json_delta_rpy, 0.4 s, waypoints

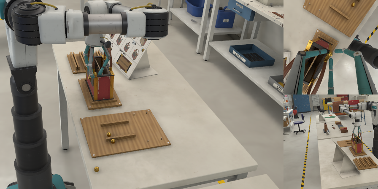R 315 39 158, 0 0 -100, -99 12 0, 32, tips 0 -22 199, 19 11 199, -19 12 199. Base. Camera -138 -1256 909, 41 75 -53, 90 -43 8

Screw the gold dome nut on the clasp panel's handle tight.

{"arm": {"position": {"x": 1.1, "y": -0.2, "z": 1.3}, "rotation": {"roll": -0.3, "pitch": -0.2, "yaw": 50.8}, "thumb": {"thumb_x": 0.0, "thumb_y": 0.1, "thumb_z": 0.0}, "index": {"index_x": -0.2, "index_y": 0.0, "index_z": 0.0}, "middle": {"middle_x": 0.2, "middle_y": 0.0, "middle_z": 0.0}}}
